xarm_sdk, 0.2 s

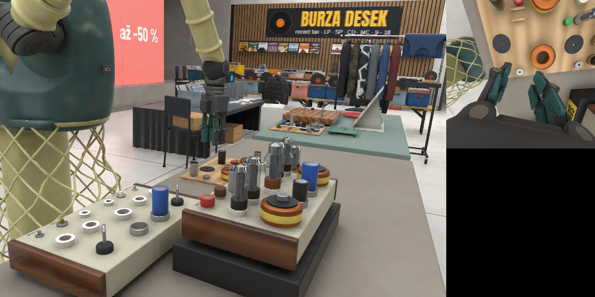R 611 -20 147, 0 -1 -100, 84 -54 0, 45. Base. Camera 941 -1129 409, -25 94 -25, 96 27 4
arm.set_servo_cartesian([611.2, -20.1, 147.4, 179.7, 0.6, 57.6])
arm.set_gripper_position(343)
base.move(0.0, 0.0, 0.0)

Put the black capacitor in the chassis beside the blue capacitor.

arm.set_servo_cartesian([607.8, 35.8, 140.2, 179.9, 0.3, 57.7])
base.move(0.1, 0.0, 0.0)
